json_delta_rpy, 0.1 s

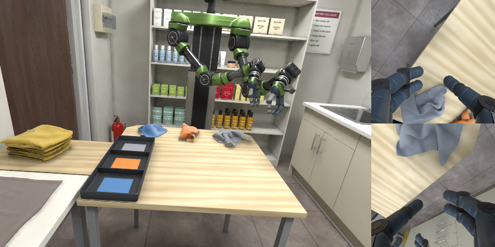R 543 259 240, 29 11 -95, -76 63 -16, 30, tips 0 -24 146, 12 23 146, -12 23 147. L 686 316 242, 23 -12 -97, 53 -82 23, 30, tips 0 24 145, 12 -23 147, -12 -23 147. Base. Camera 1771 -150 534, -94 2 -34, 0 100 8

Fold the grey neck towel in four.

{"base": {"forward": -3.8, "left": 18.2, "turn_left": 0.4}}
